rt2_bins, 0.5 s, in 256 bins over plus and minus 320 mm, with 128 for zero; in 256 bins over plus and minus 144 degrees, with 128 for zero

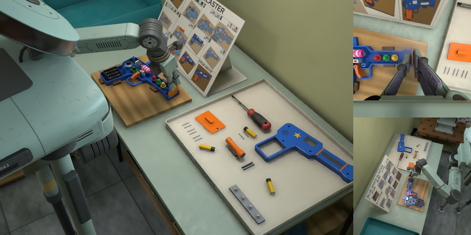R 609 139 83, 31 2 -95, 5 -100 0, 8. Base. Camera -41 -734 1004, 43 56 -71, 78 -62 -3

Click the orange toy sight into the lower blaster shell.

0 128 123 132 128 129 128 153 128 128 128
